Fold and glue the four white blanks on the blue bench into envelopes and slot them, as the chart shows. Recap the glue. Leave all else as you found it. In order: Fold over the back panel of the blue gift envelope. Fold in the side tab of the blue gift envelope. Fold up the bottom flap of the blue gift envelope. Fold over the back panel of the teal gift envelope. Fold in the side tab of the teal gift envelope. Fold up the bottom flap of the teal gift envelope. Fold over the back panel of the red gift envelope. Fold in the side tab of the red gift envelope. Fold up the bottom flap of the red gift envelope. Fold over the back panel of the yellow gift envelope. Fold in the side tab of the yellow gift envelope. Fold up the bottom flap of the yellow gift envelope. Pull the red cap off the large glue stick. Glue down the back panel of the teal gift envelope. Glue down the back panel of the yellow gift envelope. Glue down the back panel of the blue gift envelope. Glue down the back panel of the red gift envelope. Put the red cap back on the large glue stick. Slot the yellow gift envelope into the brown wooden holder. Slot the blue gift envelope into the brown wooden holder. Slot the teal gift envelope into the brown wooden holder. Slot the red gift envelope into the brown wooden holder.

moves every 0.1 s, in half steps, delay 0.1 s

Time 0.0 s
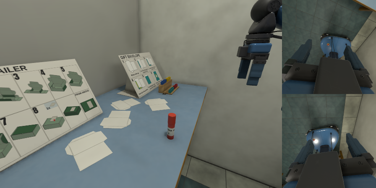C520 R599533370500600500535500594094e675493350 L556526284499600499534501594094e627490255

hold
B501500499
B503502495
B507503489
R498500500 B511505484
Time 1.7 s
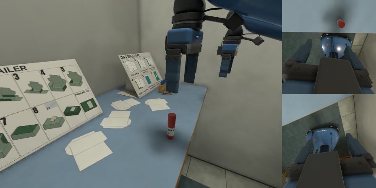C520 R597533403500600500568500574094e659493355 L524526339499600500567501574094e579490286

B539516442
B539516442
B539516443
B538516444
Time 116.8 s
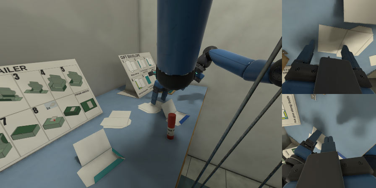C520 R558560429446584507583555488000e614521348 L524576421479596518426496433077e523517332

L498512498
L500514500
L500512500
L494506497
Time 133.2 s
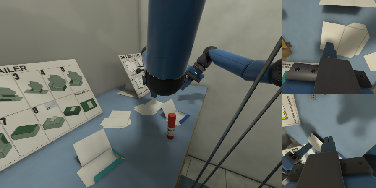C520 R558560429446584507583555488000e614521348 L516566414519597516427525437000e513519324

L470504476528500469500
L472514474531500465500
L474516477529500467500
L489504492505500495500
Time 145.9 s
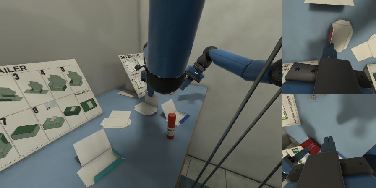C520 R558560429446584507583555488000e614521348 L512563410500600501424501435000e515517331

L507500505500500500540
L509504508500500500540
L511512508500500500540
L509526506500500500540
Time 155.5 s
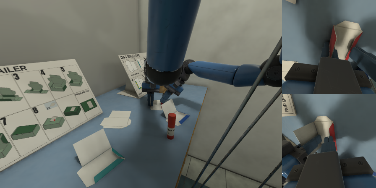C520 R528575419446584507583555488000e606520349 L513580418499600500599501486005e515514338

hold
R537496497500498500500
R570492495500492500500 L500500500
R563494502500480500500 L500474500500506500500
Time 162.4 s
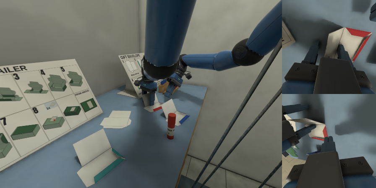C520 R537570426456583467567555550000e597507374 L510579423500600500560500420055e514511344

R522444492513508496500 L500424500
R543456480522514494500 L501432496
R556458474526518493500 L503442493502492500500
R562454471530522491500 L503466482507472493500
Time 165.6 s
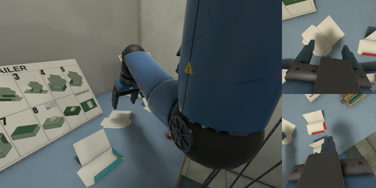C520 R540532407472589536579500561000e611523347 L476560375472589535579501562080e524523283

B505491571
B505492566
B504493558
B503494549
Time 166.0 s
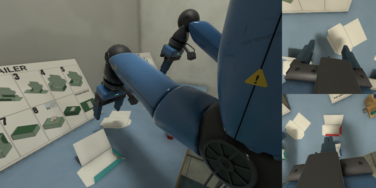C520 R520532401466589529565500576000e602523357 L464560357466589529565501576080e530523276

B502495539
B502496527
B501498514
hold
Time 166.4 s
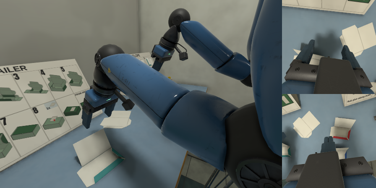C520 R513532398463589526558500581000e598523360 L460560349463589525558501581080e533523274

hold
hold
L507502518496526497500
L514506535493552495500
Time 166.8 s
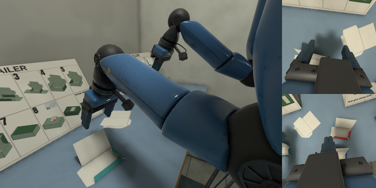C520 R513531397463589526558500581000e598523360 L461561350466590527564501577080e532523274

L513510539491562492500
L513510539491562494500
L513508539491560496500
L515508538491562496500
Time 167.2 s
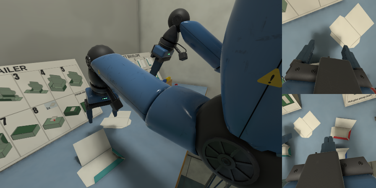C520 R513532398463589526558500581000e598523360 L464563359484593532592502539080e526523281

L514508535489562496500
L513508537488560498500
L513508537490560500500
L512508535490562500500
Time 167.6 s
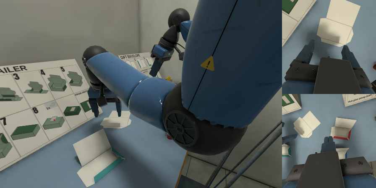C520 R513532397463589526558500581000e598523360 L467565366498596529600502499080e520521288

L512508535489562502500
L512508535489560504500
L510508532491560504500
L510506532491562504500
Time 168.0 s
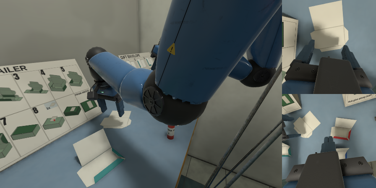C520 R513532397463589526558500581000e598523360 L470567374509598518586502448080e512517301

L512506535493560507500
L509506536492560509500
L508506534492562509500
L508506534494560509500
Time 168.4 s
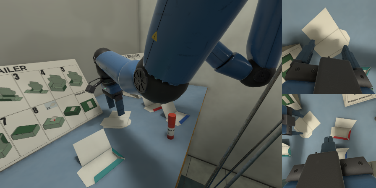C520 R513532397463589526558500581000e598523360 L472569382509599507552501415080e509512311

L505506536496560509500
L505506536498562512500
L505506536498562512500
L505508536498556510500
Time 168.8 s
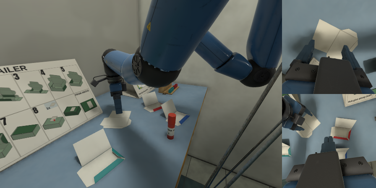C520 R513532397463589526558500581000e598523360 L473571390503600501508501400080e509507319

L502504523499534506500
L501500506
hold
L500500498502500500500
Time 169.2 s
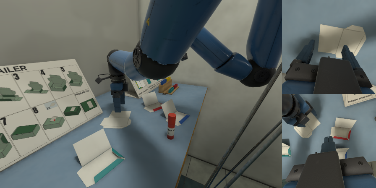C520 R513532398463589526558500581000e598523360 L474571393500600500493500400080e509505322

hold
hold
hold
hold
L498502500500500510500
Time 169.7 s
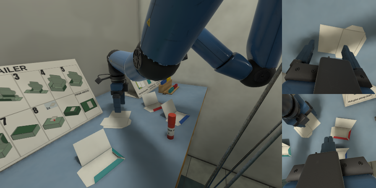C520 R513532398463589526558500581000e598523360 L474571393500600501492501400080e509506321

L494508499498500522500
L494510497497500526500
L496510497499500526500
L496510499499500528500
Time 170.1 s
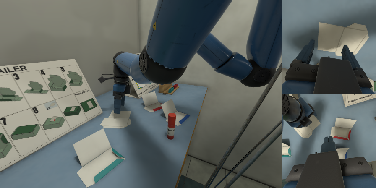C520 R513532397463589526558500581000e598523360 L473573392485599500493499400080e512508320

L494510501499500526500
L496518497
L498522498499500504500
L498518500500500502500
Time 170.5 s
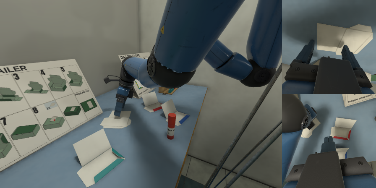C520 R513532397463589526558500581000e598523360 L472577392471596499493497400080e516509319

L500514500
L501508496
L500504490
L501504486
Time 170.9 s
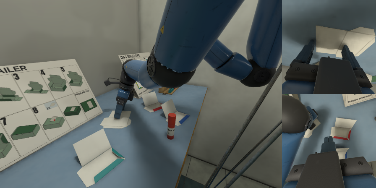C520 R513532398463589526558500581000e598523360 L472579392470596500493498400080e516510318

L499506484
L499522482496500499500
L499540482494500499500
L499542482
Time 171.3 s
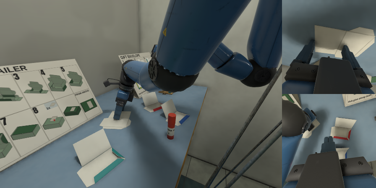C520 R513531397463589526558500581000e598523360 L472579390470595501493499400079e517511316

L499542482
hold
hold
L499542482488500498497
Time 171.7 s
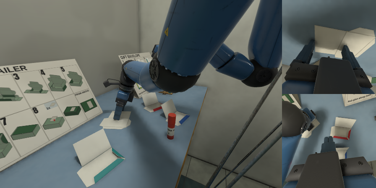C520 R513531397463589526558500581000e598523360 L472579390470595502493500400080e517511316

L499542482488500500507
hold
hold
hold
hold
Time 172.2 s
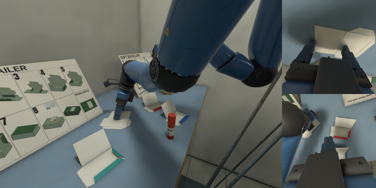C520 R513531397463589526558500581000e598523360 L472579390470595502492500400079e517511316

L499540482496500497500
L499536482505500497500
L499536482507500497500
L501534482509500498500
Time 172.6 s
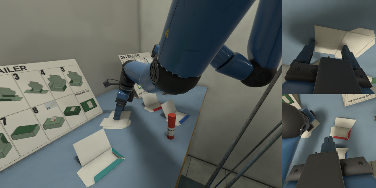C520 R513532398463589526558500581000e598523360 L472579390470595504492501400079e517512314

L501534484509500498500
L501536484507500497500
L501536484507500495500
L501534484507500495500
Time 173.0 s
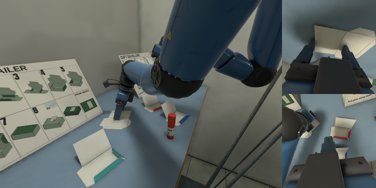C520 R513531397463589526558500581000e598523360 L472578390470595508492505400079e518513312

L499532484509500498500
L499530484513498496500
L501526486517500495500
L501522486519500496500
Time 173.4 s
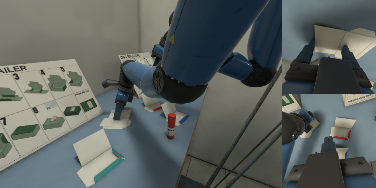C520 R513531397463589526558500581000e598523360 L472578390471595513492511401079e518514310

L501520486521500498500
L501518486523500498500
L500516488527500497500
L501514486529500495500
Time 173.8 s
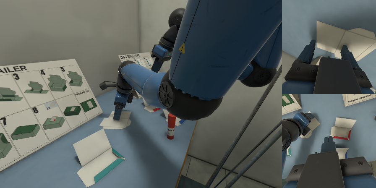C520 R513531397463589526558500581000e598523360 L472576389472591530492529405075e521519299

L501514484531500496500
L501514484531500496500
L501516482532500494500
L499516482529498495500
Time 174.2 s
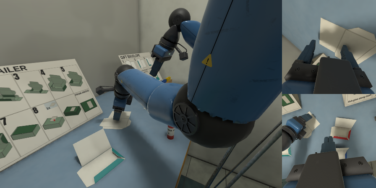C520 R513531397463589526558500581000e598523360 L471573387474582551492551414074e525522288

L501520484517498497500
L502522488
L502518490
L501508492
